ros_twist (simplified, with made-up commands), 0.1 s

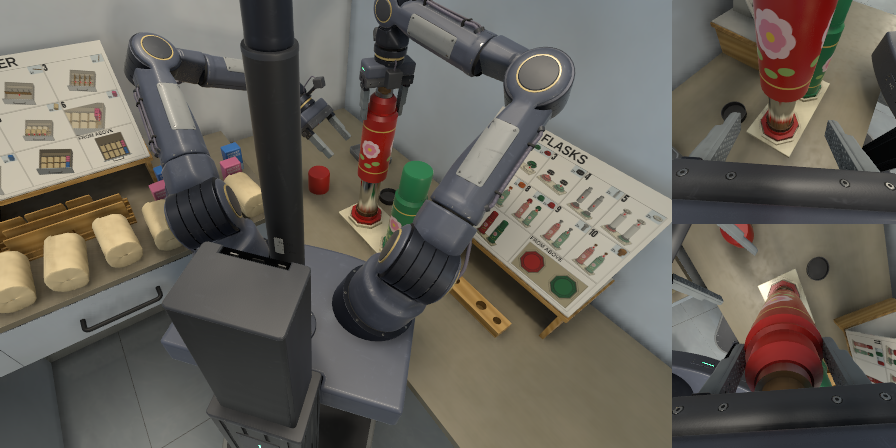R 448 -60 371, 0 0 -100, 52 -85 0, 78. L 473 48 238, -19 -78 -59, -97 23 0, 89. Base. Camera -345 -141 819, 67 15 -73, 26 -96 4

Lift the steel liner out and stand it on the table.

right_twist: {linear: {x: -0.002, y: -0.004, z: 0.161}, angular: {x: 0.00, y: 0.00, z: 0.00}}
right_gripper: {position: 0.066}
left_twist: {linear: {x: 0.000, y: 0.000, z: 0.000}, angular: {x: 0.00, y: 0.00, z: 0.00}}
left_gripper: {position: 0.089}
cmd_vel: {linear: {x: 0.000, y: 0.000}, angular: {z: 0.00}}
